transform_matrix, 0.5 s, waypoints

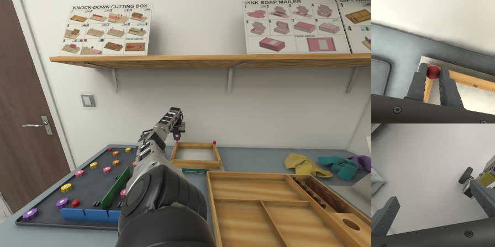R 272 -289 252, -32 -34 -88, -73 68 0, 110. L 133 855 98, 8 40 -91, 98 -18 0, 20. Base. Head 80 18. Camera 56 92 446, 17 94 -31, 98 -17 0
right matrix: -0.603 -0.729 -0.322 0.272 -0.646 0.684 -0.339 -0.289 0.467 0.004 -0.884 0.252; gripper: 0.110
left matrix: 0.166 0.983 0.076 0.133 0.899 -0.183 0.399 0.855 0.406 0.003 -0.914 0.098; gripper: 0.020
base: 0.000 0.000 0.000
head: 1.395 0.312

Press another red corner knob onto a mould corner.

right matrix: -0.603 -0.729 -0.322 0.272 -0.646 0.684 -0.339 -0.289 0.468 0.004 -0.884 0.252
left matrix: 0.166 0.983 0.076 0.133 0.899 -0.182 0.398 0.855 0.405 0.003 -0.914 0.090; gripper: 0.000
head: 1.394 0.312
